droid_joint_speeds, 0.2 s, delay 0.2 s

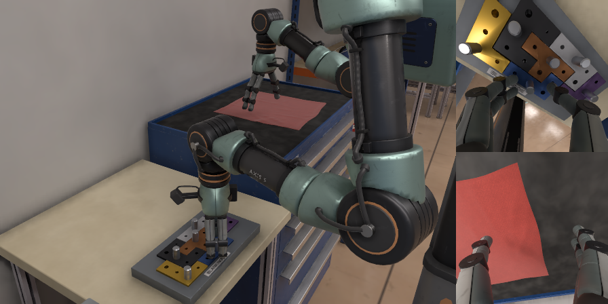R joints 27 0 87 0 -115 -90, 545 -237 1033, 0 0 -100, 0 100 0, 126, tips 0 -75 146, 12 74 147, -12 74 147. L joints -25 7 122 9 -95 140, 285 247 905, 2 -5 -100, 72 -70 5, 47, tips 0 33 146, 12 -30 147, -12 -31 147. Torso joints 886. Base. Camera -161 718 1416, 60 -68 -43, -74 -67 2

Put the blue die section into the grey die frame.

[0.00, 0.00, 0.00, 0.00, 0.00, 0.00, 0.00, 0.000, 0.000, 0.000, 0.000, 0.000, 0.000, 0.000, 0.000, 0.000, 0.01, 0.02, 0.09, 0.02, -0.10, 0.03, 0.51, 0.000, 0.000, 0.000, 0.000, -0.007, 0.001, 0.000, 0.005, 0.002, 0.000, 0.000, 0.000, 0.00]
